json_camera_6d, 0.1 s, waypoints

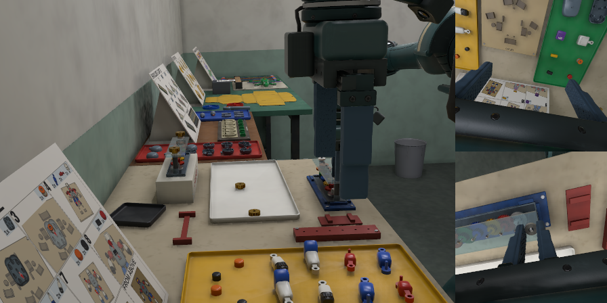R 255 52 1122, 4 96 26, 2 26 -97, 17. L 97 9 431, 4 97 26, -1 26 -97, 110. Base. Camera 429, -4 -97 -26
{"right": {"position": [0.255, 0.052, 1.122], "rotation": [0.999, -0.042, 0.008, 0.019, 0.259, -0.966], "gripper": 0.017}, "left": {"position": [0.097, 0.009, 0.431], "rotation": [0.999, -0.033, -0.019, -0.010, 0.259, -0.966], "gripper": 0.110}, "base": [0.000, 0.000, 0.000]}

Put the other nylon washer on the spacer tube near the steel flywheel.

{"right": {"position": [0.255, 0.053, 1.122], "rotation": [0.999, -0.042, 0.008, 0.019, 0.259, -0.966], "gripper": 0.000}, "left": {"position": [0.097, 0.009, 0.431], "rotation": [0.999, -0.033, -0.019, -0.010, 0.259, -0.966], "gripper": 0.110}, "base": [0.000, 0.000, 0.000]}
